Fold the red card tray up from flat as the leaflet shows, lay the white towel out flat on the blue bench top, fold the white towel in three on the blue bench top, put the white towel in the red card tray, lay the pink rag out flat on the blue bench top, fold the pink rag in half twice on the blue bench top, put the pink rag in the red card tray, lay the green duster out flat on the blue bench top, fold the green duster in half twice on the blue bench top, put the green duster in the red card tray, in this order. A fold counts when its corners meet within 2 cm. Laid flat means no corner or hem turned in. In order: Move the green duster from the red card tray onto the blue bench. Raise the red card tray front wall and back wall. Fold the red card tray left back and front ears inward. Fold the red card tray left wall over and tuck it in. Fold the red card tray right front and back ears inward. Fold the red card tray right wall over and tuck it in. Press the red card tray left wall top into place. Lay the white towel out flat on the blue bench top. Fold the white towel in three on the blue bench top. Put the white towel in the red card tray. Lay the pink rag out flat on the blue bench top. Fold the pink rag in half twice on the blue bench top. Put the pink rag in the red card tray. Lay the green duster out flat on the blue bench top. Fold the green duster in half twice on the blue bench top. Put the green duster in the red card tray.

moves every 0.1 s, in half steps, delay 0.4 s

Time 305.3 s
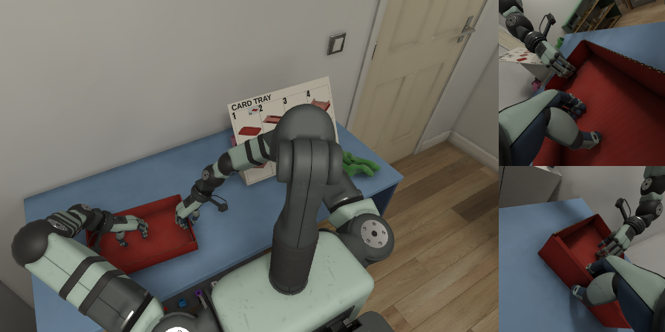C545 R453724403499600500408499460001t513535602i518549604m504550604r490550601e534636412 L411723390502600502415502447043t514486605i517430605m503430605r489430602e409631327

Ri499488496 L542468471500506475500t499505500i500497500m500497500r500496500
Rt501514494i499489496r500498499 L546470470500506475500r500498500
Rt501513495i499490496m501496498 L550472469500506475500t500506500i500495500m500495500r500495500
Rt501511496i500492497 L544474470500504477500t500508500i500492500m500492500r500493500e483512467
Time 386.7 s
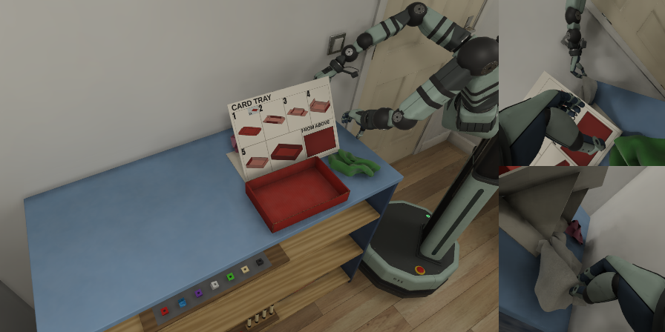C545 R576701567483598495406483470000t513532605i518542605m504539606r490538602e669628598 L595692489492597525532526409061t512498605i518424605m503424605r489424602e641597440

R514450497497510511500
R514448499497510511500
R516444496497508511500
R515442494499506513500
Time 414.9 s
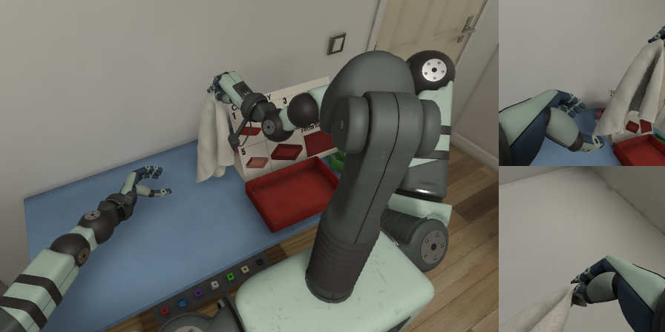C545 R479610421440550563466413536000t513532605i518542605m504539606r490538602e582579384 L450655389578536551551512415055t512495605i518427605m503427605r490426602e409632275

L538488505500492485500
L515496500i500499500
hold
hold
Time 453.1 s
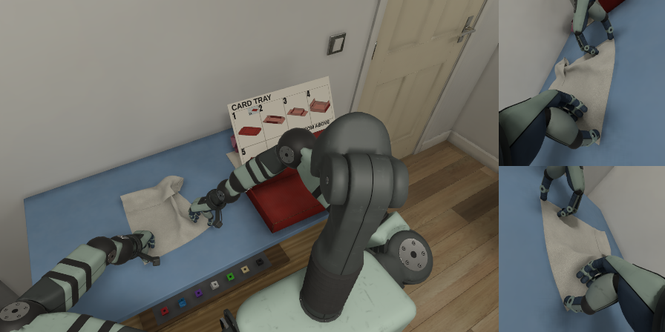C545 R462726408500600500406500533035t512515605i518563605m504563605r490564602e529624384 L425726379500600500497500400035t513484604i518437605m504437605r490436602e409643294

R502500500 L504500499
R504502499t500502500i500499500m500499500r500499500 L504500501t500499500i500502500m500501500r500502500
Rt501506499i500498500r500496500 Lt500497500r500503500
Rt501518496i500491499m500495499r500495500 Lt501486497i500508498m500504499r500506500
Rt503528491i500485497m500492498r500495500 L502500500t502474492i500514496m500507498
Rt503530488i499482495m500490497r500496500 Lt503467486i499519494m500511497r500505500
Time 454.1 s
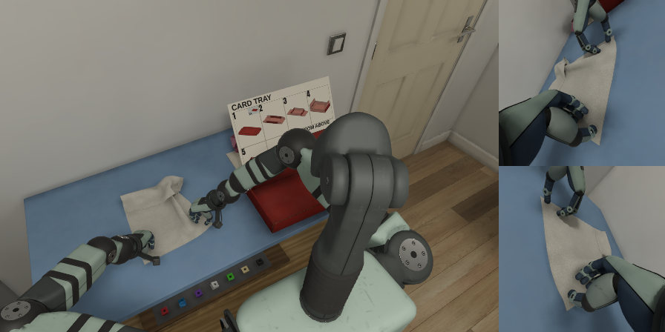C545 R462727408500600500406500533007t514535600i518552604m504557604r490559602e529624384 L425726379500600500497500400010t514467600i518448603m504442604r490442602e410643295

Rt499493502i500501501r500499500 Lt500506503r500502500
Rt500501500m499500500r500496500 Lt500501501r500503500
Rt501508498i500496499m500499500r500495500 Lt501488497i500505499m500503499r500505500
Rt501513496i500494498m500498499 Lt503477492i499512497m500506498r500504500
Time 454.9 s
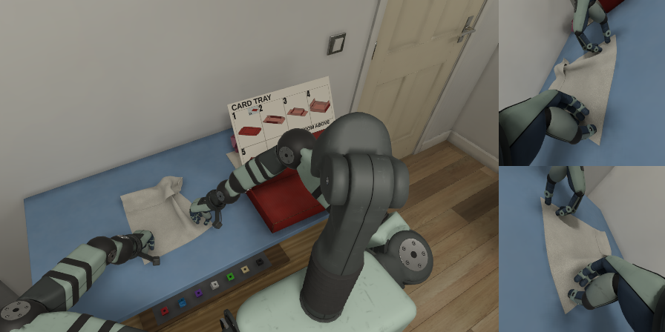C545 R462726408500600500406500533011t513530603i517552605m503556605r490552602e528624384 L425726379500600500497500400012t513470603i518447604m504446605r490447602e410643295

Rt500486506i501501502m500501502r500499500 Lt500509505i501500501r500502500
Rt500490505i502502501m500503502r500497500 Lt502496499i502508498m500501501r500503500
Rt501506498i501496498m500497499r500495500 Lt500505503i501500501m500501501
Rt500500501i501499500m500499500r500499500 Lt500502502i500501501m500503501r500505500
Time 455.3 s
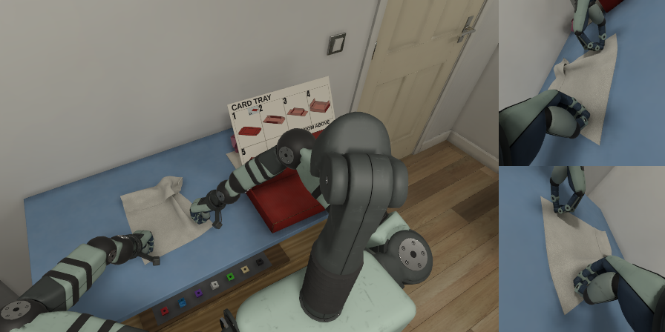C545 R462727408500600500406500533000t513544598i516548604m503548603r490550602e528624384 L425726379500600500497500400000t513455598i516451604m503453602r490450602e410643295

Rt500502501i500497501m500496501r500497500 Lt499503503i500502501m500503501r500506500
Ri500499501m500497501r500495500 Lt500498501i500504500m500504500r500506500
Rt500502501i500497500m500496500r500495500 Lt500496500i500505500m500505500r500506500
Rt500504500i500495500m500495500r500495500 Lt500495500i500505500m500505500
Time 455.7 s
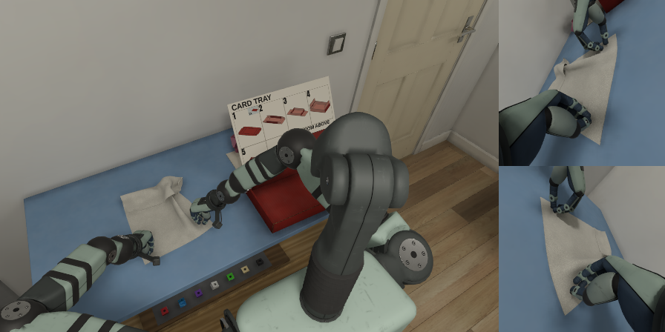C545 R462727408500600500406500533000t513536603i517548604m503550604r490547602e528624384 L425726379500600500497500400000t513463603i517452605m503452605r490453602e410643295

Rt500505500m500495500r500495500 Li500506499m500505500
Ri500494499m500495500 Li500506498m500505499
Ri500493498m500494500 Lt502482493i499512495m500506497
Rt501514495i499491497m500497498 Lt505467483i498519490m501509494
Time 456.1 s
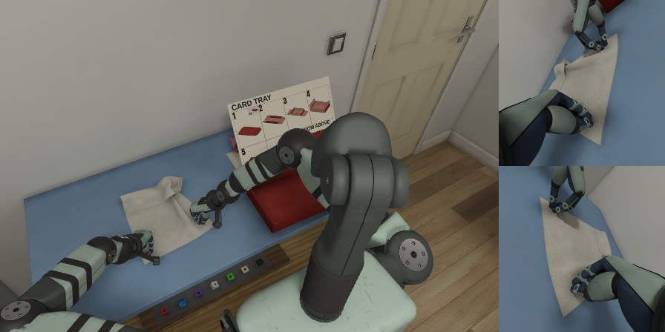C545 R462726408500600500406500533000t513536605i518546605m503546605r490543602e528624384 L425726379500600500497500400000t513463605i517455606m503456605r489460603e410643295

Rt504529487i498483493m501493496 Lt507459473i497524486m501511493
Rt507541475i496476487m501490493 Lt508463475
Rt508540474i497475486
Rt509537475 Lt507467477
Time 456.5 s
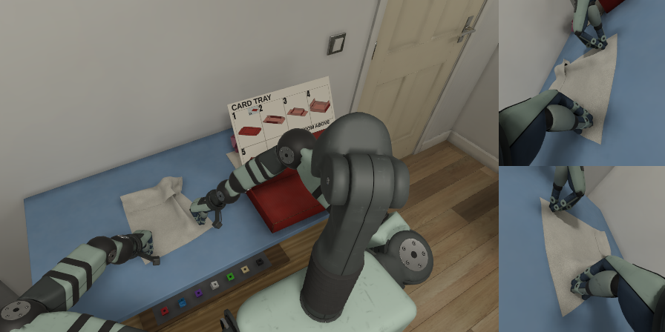C545 R462726408500600500406500533000t512536605i518543606m503541606r490539602e528624384 L425726379500600500497500400000t512461605i518458605m503461605r489461603e410643295

Ri497478487 Li497523487
hold
hold
hold
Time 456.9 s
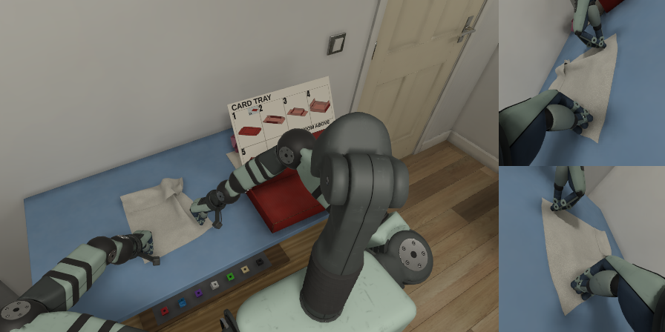C545 R462727408500600500406500533000t511543603i518540605m504541605r490538602e528624384 L425726379500600500497500400000t512455603i518459605m504461604r489461603e410643295

Rm500489494
R502496500 L504496499
R504488499 L504488499
R504484499t507533478i497480488m501491494 L504482499t506470479i497522487m501509494
R503488497t504518490i498489494m500497497r500504500 L504486501t504484490i498512493m500502497r500496500
Rt502502499i499497499m500500499 Lt502500499i499504498m500499500r500497500
Rt501487502i499505500m500506501r500507500 L502498501t501513502i500495500m500493501r500493500
R502498500t501490502i499502500m500502501r500503500 L500498502t501511503i499498501m500496501r500496500
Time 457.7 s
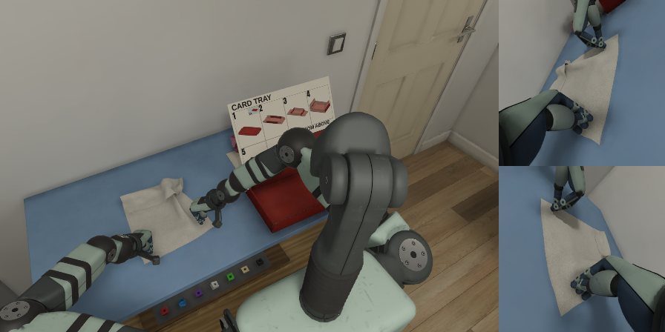C545 R462725408500600500406500533000t511545603i518540605m503540604r490538602e529622383 L425724379500600500497500400000t512454602i518459605m504462604r489461603e410642294

R501498498t501488502i500505500m500505501r500505500 L500498502t501514503i500495501m500493501r500494500
Rt502491503i500503501m500503502r500501500 L502496501t501511503i500497500m500495501r500498500
Rt502488503i500507501m500507502r500504500 L502496501t501514503i500495500m500491502r500496500
R506498499t502490503i500504501m500505502r500502500 Lt501511503i500497500m500494502r500499500
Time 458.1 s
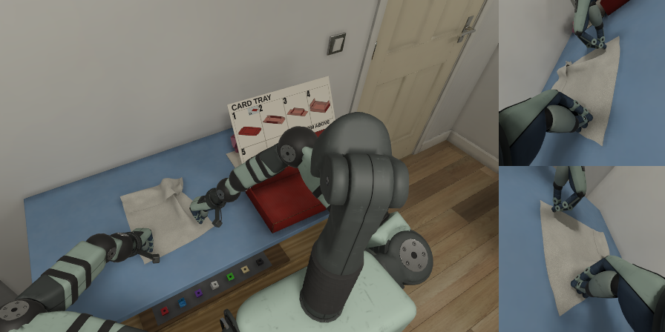C545 R462724408500600500406500533000t511543602i518542604m503542604r490544602e529622383 L425724379500600500497500400000t512456601i518457605m503459604r489456602e410642294

Rt502487502i500507501m500508501r500505500 L502498501t501514503i500494500m500491502r500496500
Rt501488501i499508500m500508500r500507500 L502502501t500511501i499494500m500492501r500494500
R504504499t500488500i499510500m500511500r500509500 L502506500t500511500i499490500m500490500r500492500
R503508497t500488500i500512500m500512500r500509500 L504508499t500512500i499489500m500489500r500489500
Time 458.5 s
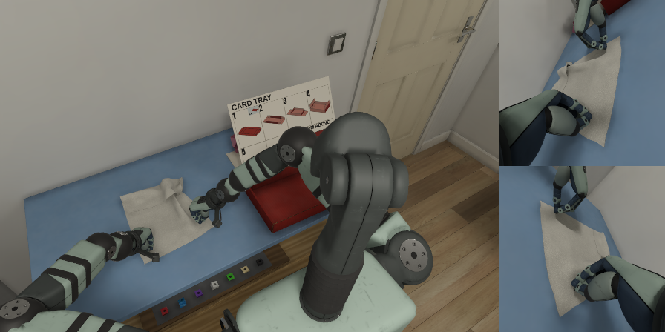C545 R462724407500600500406500533000t512536604i518546605m503546605r490547602e529622383 L425724380500600500497500400000t513464603i518453605m503454605r489452602e410642295

R501510498t500488500i500512500m500512500r500510500 L504508499t500512500i500488500m500489500r500488500
R501510498t500489500i500510500m500510500r500511500 L504508499t500511500i500490500m500490500r500490500
R503510497t500493500 L502510500r500493500
R503508497 L501508498
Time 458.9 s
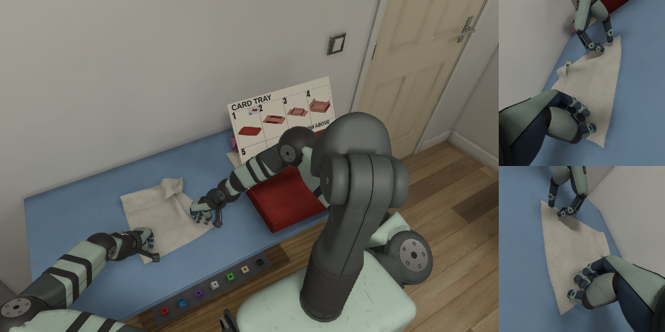C545 R462725407500600500406500533021t513522605i517556605m503557605r490556602e529622383 L425725380500600500497500400021t513477604i517444605m503443605r489444602e410643295

Rt500496500i500502500m501502500 Li500498500m500498500
R504510499i500502500m501502500 Lm500498501
Rt500495500 Lt500503501
Ri500502500 Li500498501
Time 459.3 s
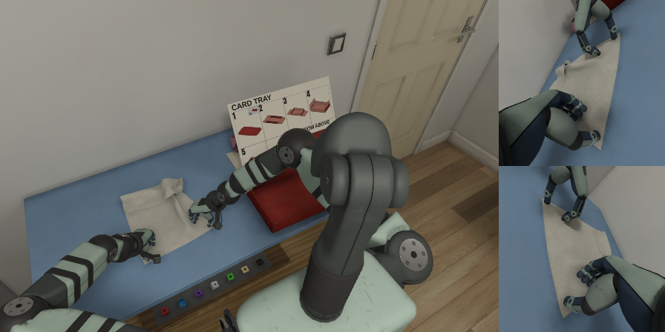C545 R462726407500600501406500533038t512515604i517565605m503566605r489567602e528624384 L425726380500600500497500400039t513486604i517435605m503435605r489434602e410643296

Rt500495500i500503500
Rt501495501 Lt500503500i500500501m500498500
Rt500499501i500500501m500500501r500498500 L501506498t499500500i500502500m500501500r500502500
R505508497t500504500i500497500m500499500r500495500 Lt500496500i500503500r500504500
Rt501513498i500492499m500497499r500494500 Lt501488498i500506498m500504499r500506500
Rt502522495i500487498m500494499 Lt501481496i500510498m500506499
Rm500494499r500497500 Lt501484497r500504500
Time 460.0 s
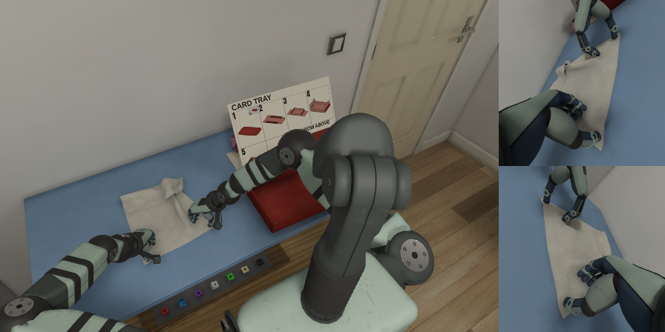C545 R462726407500600501406499533041t513513604i517567605m504566605r489567602e528624384 L425726380500600500497500400041t513487605i517433606m503433605r489433602e410643296

Rt501516496i500489498m500493499r500496500 Lt501487497i500508499m500506499r500504500
Rt500503500i500495499m500495500r500495500 Lt500496500i500505500m500504500r500505500
Rt499497502i500497500r500494500 Lt500502501i500503500r500505500
Rt499493503i500499501r500495500 Lt499505502r500504500
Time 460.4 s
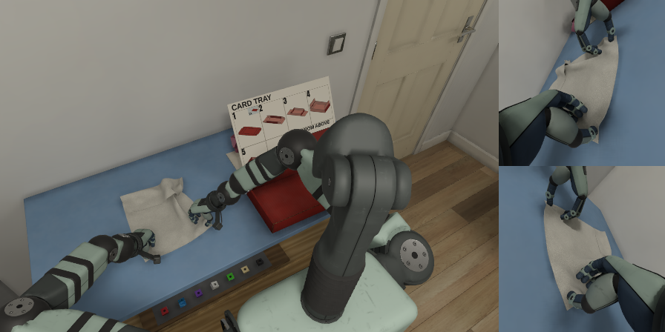C545 R462727407499600501406499533016t514531601i518557604m504561604r490561602e528624384 L425727381500600500497500400020t513473602i517441604m503439604r489439602e410643296

Rt499493503i500500501m500500501r500497500 Li500501500
Rt499492502i500502501m500502501r500502500 Lt499506502i500499501m500499501r500498500
Rt500489502i500505501m500503501r500506500 Lt499509502i500497501m500497501r500495500
Rt500489502i500506501m500504501r500507500 Lt499509502i500497501r500494500
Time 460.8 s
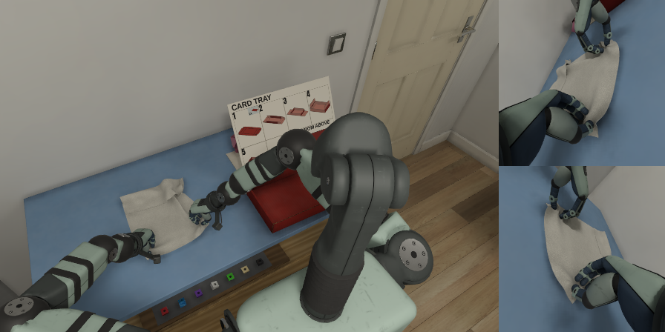C545 R462727407499600501406499533010t513533601i518554604m504557604r490555602e528624384 L425727381500600500497500400015t514471602i518443604m503443604r489445602e410643296

Rt500489502i500506501 Lt500509501i500497500
Rt500490501i500505501m499503501 Lt500508500i500497500
Rt500491501i500504501 Lt500508500
Rt500491501i500504501
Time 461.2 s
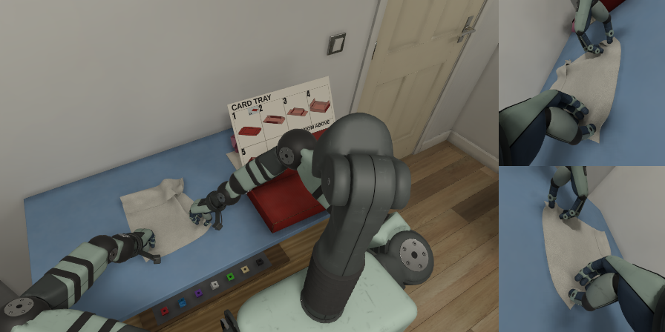C545 R462727407499600501406499533020t513525603i518557605m504558605r489559602e528624384 L425726380500600500497500400023t512476604i518441605m503441605r489441603e410643296

Rt500501500i500499500m500499500r500496500 Lt500501500r500502500
Rt501511498i500494499m500497499r500493500 Lt501488498i500505499m500503499r500505500
Rt501520495i500490497m501495498r500494500 Lt503474493i499513497m500507498
Rt502524493i500487497m501494498 Lt504464485i499520494m500511497
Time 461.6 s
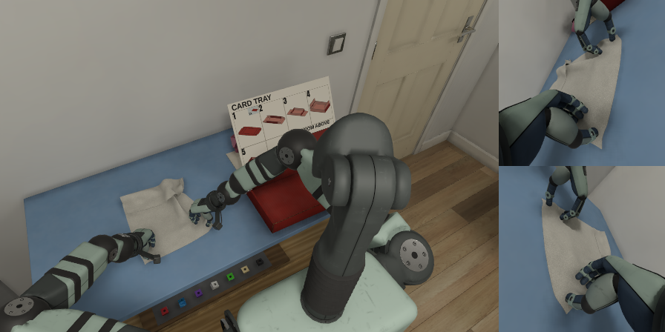C545 R462726407499600501406499533029t513518604i518560605m503560605r489561602e528624384 L425726380500600500497500400030t512483604i518440605m503440605r489439603e410643296

Rt503527488i499484494m500491497r500498500 Lt504470485i499519493m500510497r500503500
Rt502517492i499487496m500493498r500498500 Lt502484492i500513495m500508498r500504500
Rt501506498i499492498m500496500r500497500 Lt498522508i501492503m500494503r500499500
Rt500500501i500495499m500498501r500496500 Li501490504
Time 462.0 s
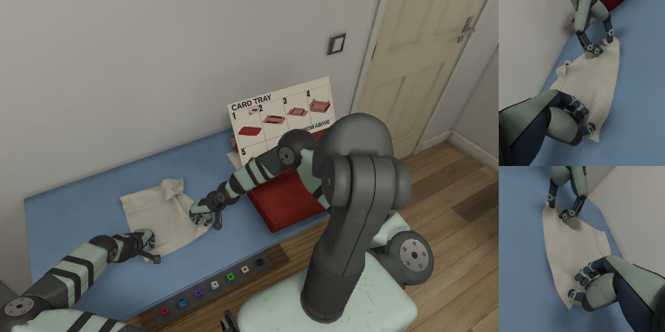C545 R462727407499600500406499533008t514534601i518554604m504556604r490555602e528624384 L425727381500600500497500400001t514461599i517449603m503446603r489444603e410643296

Lt498519507i500494503m500494503r500499499
Rt500497502i500496500r500496500
Rt500499501 Lt500500501i500499501r500503500
Ri500497500m500499501 Lt500496500i500501500r500504500
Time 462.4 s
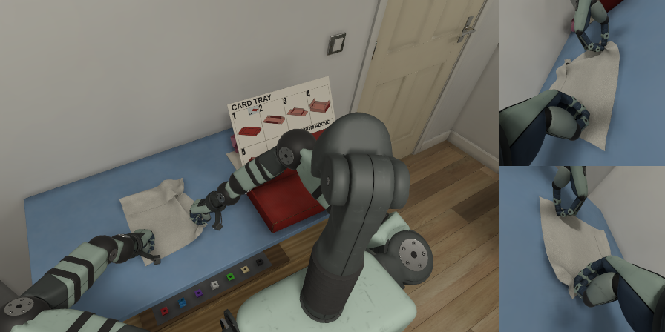C545 R462727407499600501406499533000t514540599i517550604m503552604r490552602e528624384 L425727380500600500497500400007t513468602i518449604m503448604r489445603e410643296

Rr500498500 Lt502485496i500507498m500503499r500506500
Rt499498501i500499500 Lt503475490i499513495m500507497
Rt499499501m500499500 Lt504473486i499516493m500509496r500504500
Rt500506498i500495498m500497499r500499500 Lt503478487i499515493m500508497
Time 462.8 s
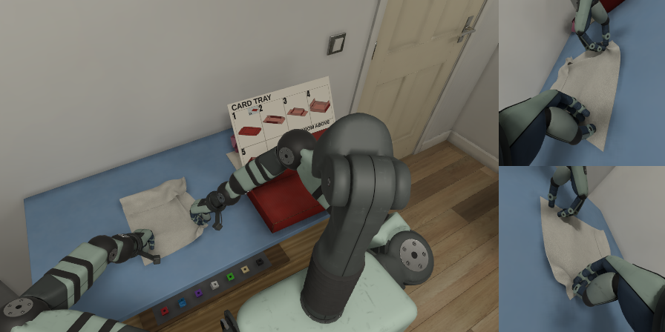C545 R462727407499600501406499533000t514538601i517548604m503551604r489548602e528624384 L425726380500600500497500400014t512474604i518448605m503446605r489447602e410643296

Rt501509496i500493498m500497499 Lt503483491i500514494r500502500
Rt501508497i500494498r500499500 Lt500514506i502497502m500496503r500498500
Rt501509496i499493497m500497499 Lt501506503i502500500m500497502r500501500
Rt502516491i499488494m500495498r500499500 Lt500512506i500496502m500496503r500499500
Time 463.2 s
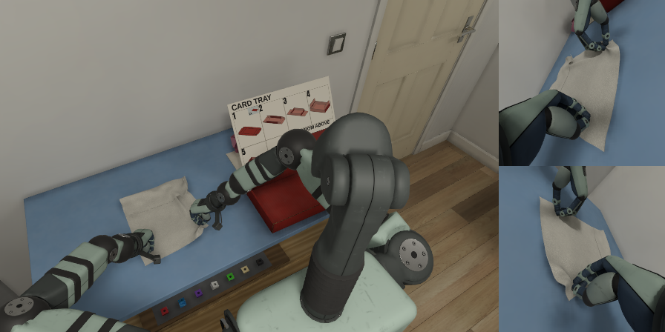C545 R462727407499600501406499533000t514537601i518547604m503549604r489547602e528624384 L425727380500600500497500400000t513457598i516453603m503454602r489452602e410643296

Rt503520488i499485493m501494497r500499500 Lt500505503i500500502m500501502r500502500
Rt504520487i499484493m501494498r500499500 Lt500501502m500502501r500505500
Rt504520486i499484492m501494497r500499500 Lt500499501i500503501m500503501
Rt500488506i501506503m500504503r500498500 Lt500497501i500505500m500504500r500505500
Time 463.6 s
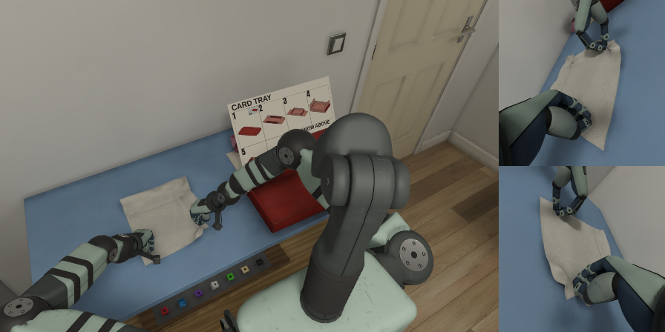C545 R462727407500600500406499533000t513543599i517545603m503546603r489546602e528624384 L425727380500600500497500400000t513464602i518453604m503452604r489452602e410643296

Rt500491505i501503502m499501502r500495500 Lt500496500i500506499m500505500r500505500
Rt500493505i500501502m499499502r500495500 Lt500495500i500506499m500505500r500505500
Rt500498503i500499501m500497501r500495500 Lt500495499i500506498m500505500
Ri500498501m500497501 Li500504499
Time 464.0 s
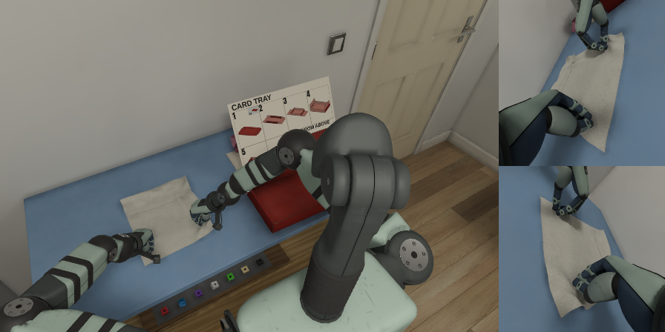C545 R462727407500600500406499533000t513544600i517544603m504544603r489544602e528624384 L425726381500600500497500400000t513465605i518455606m503454605r489457602e410643296

Rt500503500i500497500m500496500 Lt502480492i498512495m501506497
Ri500495500m500495500 Lt505466482i497519490m501510494
Ri500495499m500495500 Lt508458474i496524486m501513493
Ri500495498 Lt508462475
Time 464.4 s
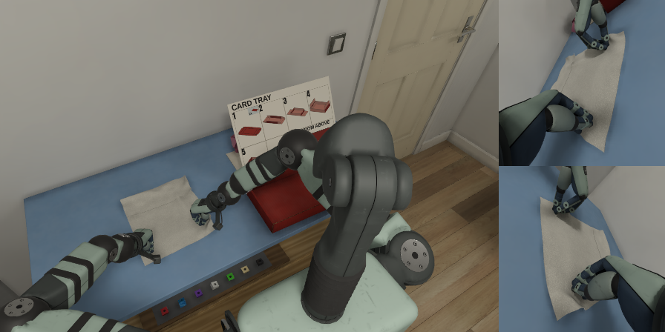C545 R462726407499600501406499533000t512538605i518545605m503544605r489539603e528624384 L425726380500600500497500400000t512463605i518459605m503459606r489461602e410643296

Rt502519493i499490496m501495497
Rt505533483i498483492m501492495 Lm501511493
Rt507541473i497478487m501489492
hold
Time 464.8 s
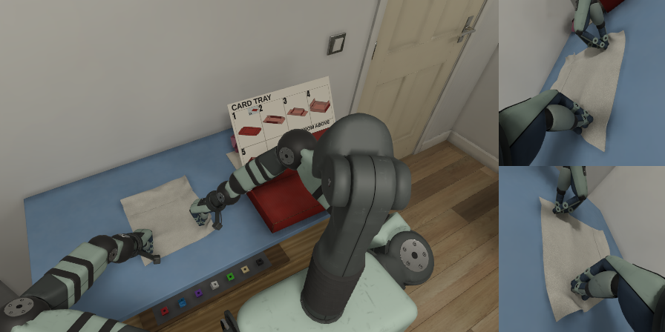C545 R462726407499600501406499533000t512537605i518542605m503540606r489538602e528624384 L425726380500600500497500400000t511457603i518461605m504461605r489462602e410643296

R506508499t507535475m501489493 Lt508467477
Rt507534476
Rm501489494 Lt508474481m501505497
hold
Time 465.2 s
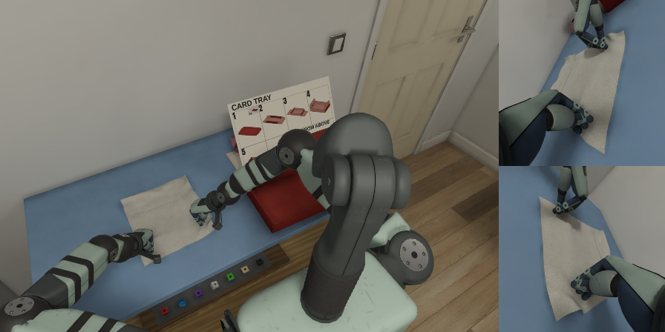C545 R462727407499600501406499533000t512544603i518541605m504540605r489538602e528624384 L425727380500600500497500400000t511452602i518462604m503462604r489462602e410643296

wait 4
Rt508532478
hold
Ri497479488
hold
Rt508530478
hold
Rt507528479
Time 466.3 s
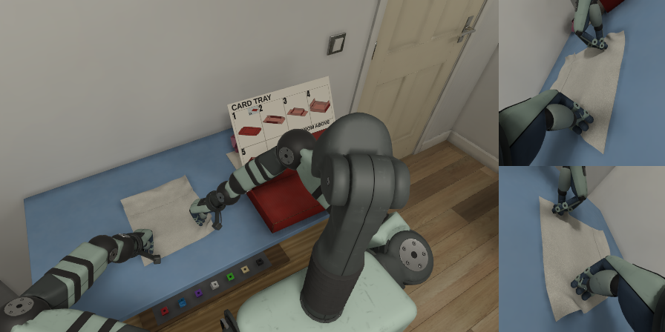C545 R462727407499600501406499533000t511550601i518540605m503539604r489538602e528624384 L425727380500600500497500400000t510448600i518462604m504466602r489462602e410643296

hold
Rt507526480
Rt507525481
hold
Rt507523482
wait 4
Rt507523483
R508504498 L501498498
R508490498 L501488498
